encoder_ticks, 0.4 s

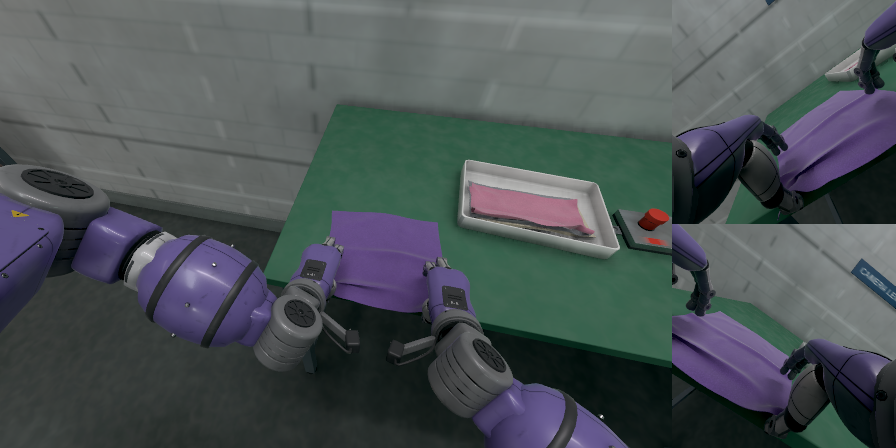R joints 25 33 -49 121 -27 -65 65, 433 -99 22, 38 0 -92, 92 -1 38, 65, tips 15 7 125, 24 86 125, 7 87 125, -10 40 66. L joints 84 37 -119 121 -13 -85 114, 435 89 25, 38 0 -92, -92 0 -38, 65, tips 15 -7 125, 23 -87 126, 7 -87 125, -10 -40 66. Torso joints 475. Base. Head 12 50. Camera 139 16 540, 63 13 -77, 21 -98 0
2331,2428,1492,3424,1741,1307,2792,65,15,7,125,24,86,125,7,87,125,-10,40,66,3009,2472,699,3421,1904,1078,3343,65,15,-7,125,23,-87,126,7,-87,125,-10,-40,66,475,0,0,2048,2184,2618

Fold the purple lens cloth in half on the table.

2345,2426,1497,3437,1779,1282,2768,65,15,6,125,24,86,125,6,86,125,-10,40,65,3020,2480,709,3434,1930,1085,3331,65,15,-7,125,24,-86,125,7,-87,125,-10,-40,65,475,0,0,2048,2184,2617
